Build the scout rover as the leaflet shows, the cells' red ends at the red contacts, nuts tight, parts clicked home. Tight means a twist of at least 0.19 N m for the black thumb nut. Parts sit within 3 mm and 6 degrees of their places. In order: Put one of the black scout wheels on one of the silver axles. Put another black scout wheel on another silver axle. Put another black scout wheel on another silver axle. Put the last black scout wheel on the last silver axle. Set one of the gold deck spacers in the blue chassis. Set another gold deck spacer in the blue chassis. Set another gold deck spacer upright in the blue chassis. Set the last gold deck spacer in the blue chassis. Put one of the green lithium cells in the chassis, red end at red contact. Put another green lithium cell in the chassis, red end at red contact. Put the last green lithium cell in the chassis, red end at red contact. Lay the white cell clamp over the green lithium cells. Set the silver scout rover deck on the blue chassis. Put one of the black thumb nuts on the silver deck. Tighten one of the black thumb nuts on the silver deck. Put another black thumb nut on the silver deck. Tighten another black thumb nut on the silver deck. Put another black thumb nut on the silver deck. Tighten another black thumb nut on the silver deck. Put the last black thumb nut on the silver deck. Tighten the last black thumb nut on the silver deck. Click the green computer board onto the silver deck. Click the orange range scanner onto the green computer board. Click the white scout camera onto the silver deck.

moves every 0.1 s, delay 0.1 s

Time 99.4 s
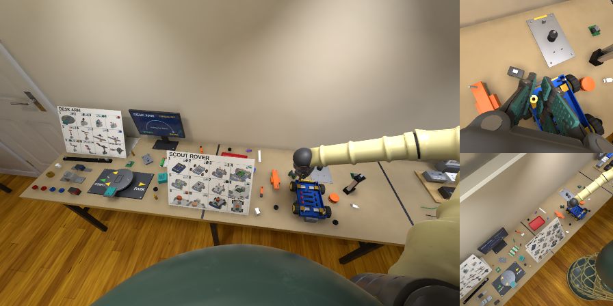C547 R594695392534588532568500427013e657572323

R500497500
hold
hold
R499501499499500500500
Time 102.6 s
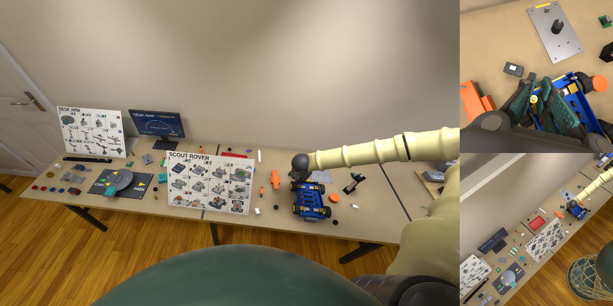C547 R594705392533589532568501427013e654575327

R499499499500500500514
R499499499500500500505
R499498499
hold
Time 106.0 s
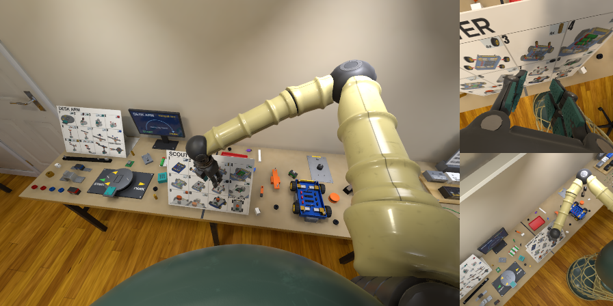C547 R476669365511598514580499441046e582563372

R436500511497497504500e450511508
R435501509497497504500e448512505
R433502508497497503500e445513503
R432503508497497503500e444514501
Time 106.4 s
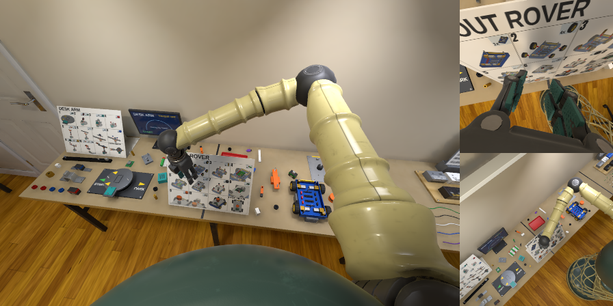C547 R448668370507599509583500444046e559567376

R432507507497498503500e445518498
R436517504497498503500
R442527503498497503500
R450536502498498503500
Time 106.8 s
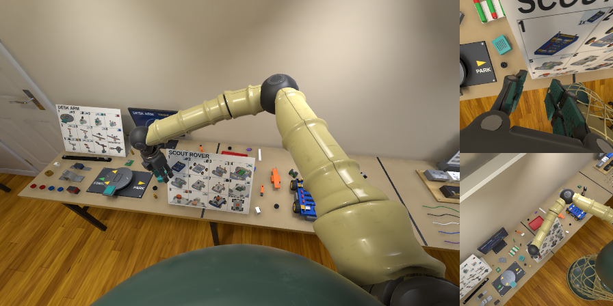C547 R421672372504600504585499447046e535574375

R457547499498498503500
R464553498499498503500
R471554498499498502500
R481543498499499502500
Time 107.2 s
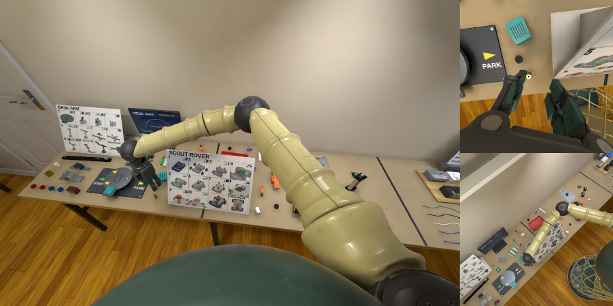C547 R403692372502600501586499450046e516589371

R489529498
R496514499
R499505498
hold
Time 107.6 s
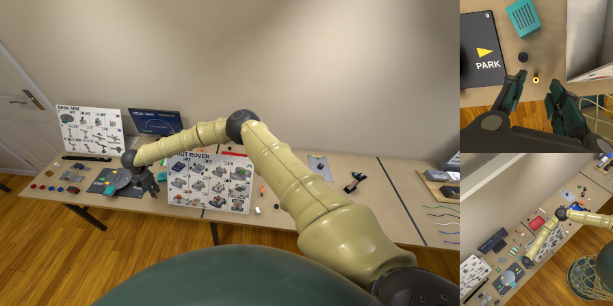C547 R399703372500600500587500450046e510599367

hold
R499508501500500501480
R500517501
R500521500
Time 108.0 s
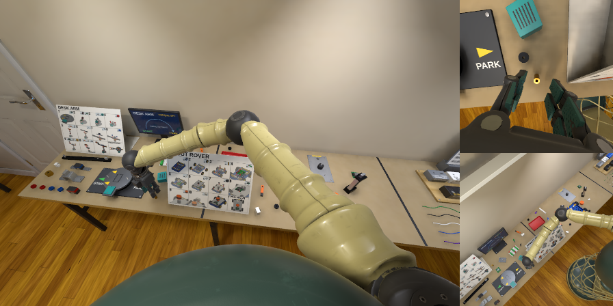C547 R399705372499600500587500450041e510599367

R500519500
R500514500
R500508499
R500504499
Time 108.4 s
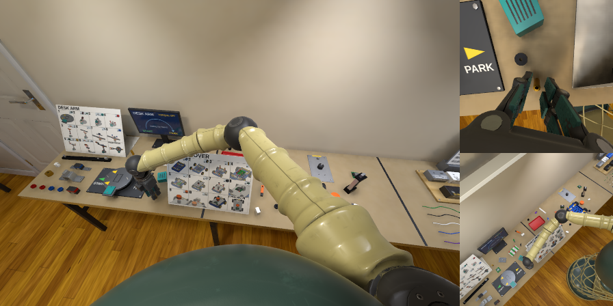C547 R399713372499600500587500450026e509604366

R500502499
hold
R500500500500500500474
R501500500
hold
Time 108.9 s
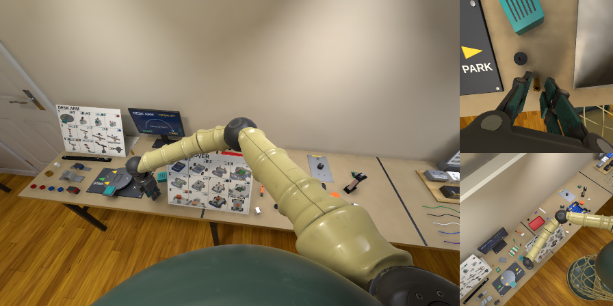C547 R399714372499600500587501450026e508605366

hold
hold
hold
hold
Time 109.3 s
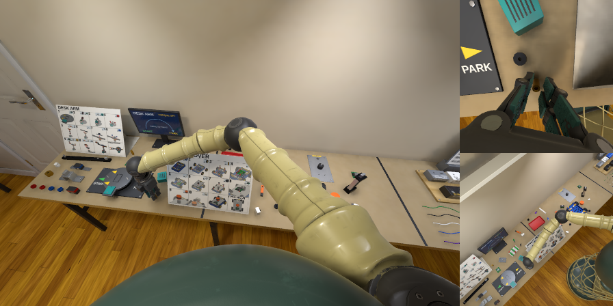C547 R399714372499600500587501450012e508605366

hold
hold
hold
hold
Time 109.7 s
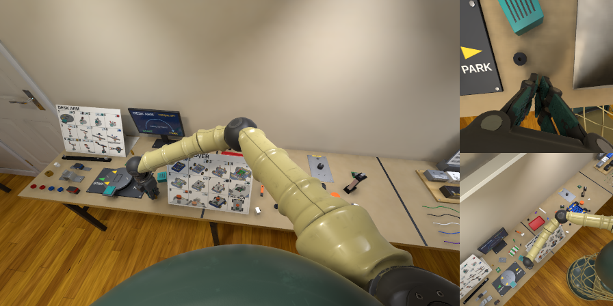C547 R399714372499600500587501450007e508605366

R500496500
R500490500
R500483500
R500479500
R500485500
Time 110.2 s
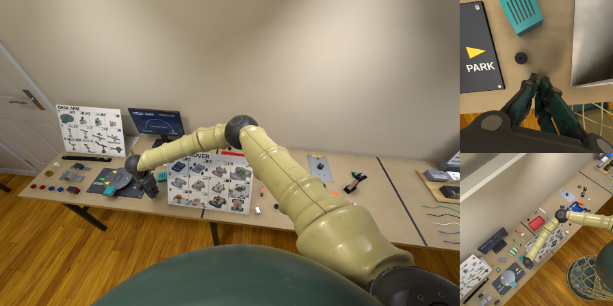C547 R399710372499600500587501450007e509603366

hold
hold
hold
R504488500
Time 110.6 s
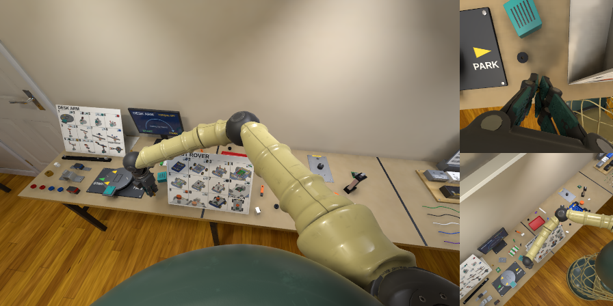C547 R399706372499600500587501450007e510600367

R510475500
R518460502
R525451501
R530446502500499499500
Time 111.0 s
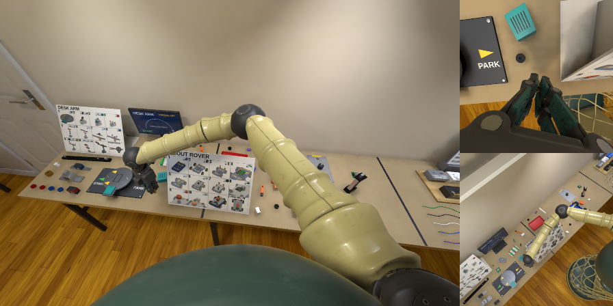C547 R403696372499600500587501450007e516593370

R534448502
R540454499
R548462495
R555472491e555480505
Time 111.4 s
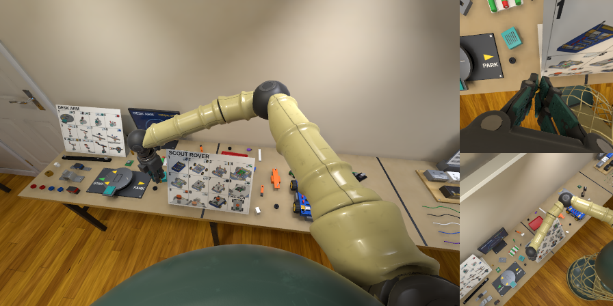C547 R418674372499600501587501451007e532577375

R558481487
R561490484
R562496483499499499500
R563500482
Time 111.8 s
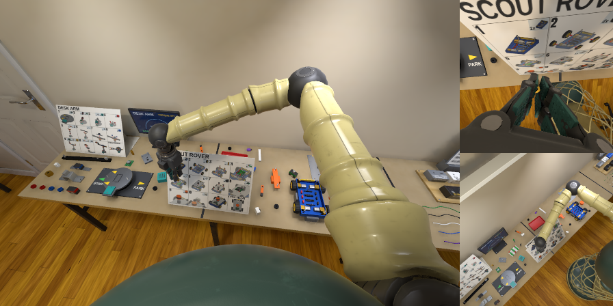C547 R443665367499600501587502451007e557568376

R563501483e558497491
R561501484e559499488
R561502483e558500485
R561502483
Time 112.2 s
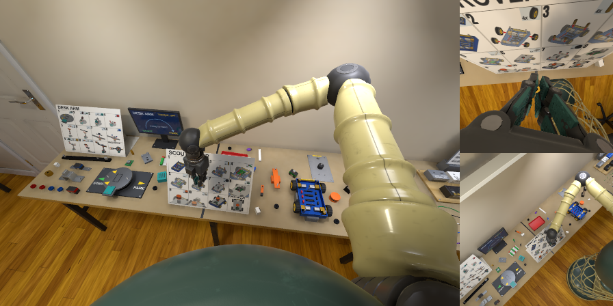C547 R470664360499600501588502452007e583565372

R561501483499499499500
R562501486
R563501491e562500469
R563500497e563502464
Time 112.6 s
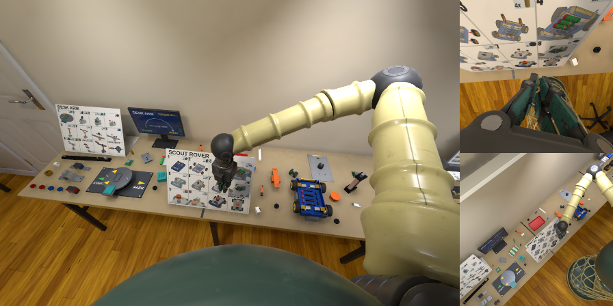C547 R497665353499600501588501452007e609563362

R564500502e563501458
R563500509e560502454
R563500515500499499500e556504451
R562500520e552504450
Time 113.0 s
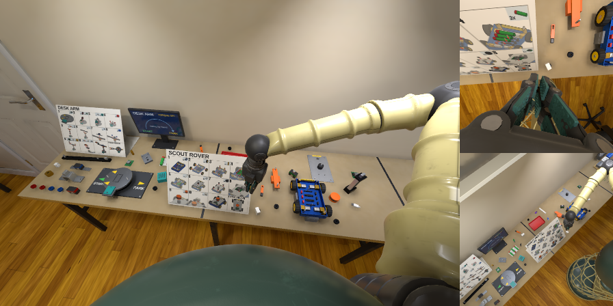C547 R524665354499600500588501452007e637565344

R561501523e545506451
R560501524e537507454
R559500524e533509455
R558499525
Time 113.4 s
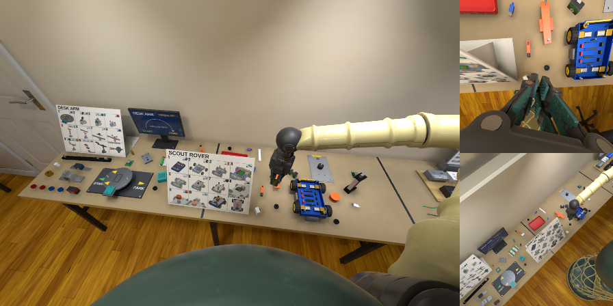C547 R551666364499600500588501453007e657568323

R558499526
R558501526500499499500
R559503525
R559506525
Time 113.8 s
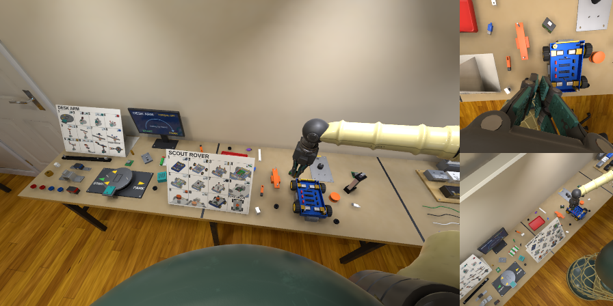C547 R576665375499600500589501454007e668571306

R557511523
R551520519
R545529515
R536539509
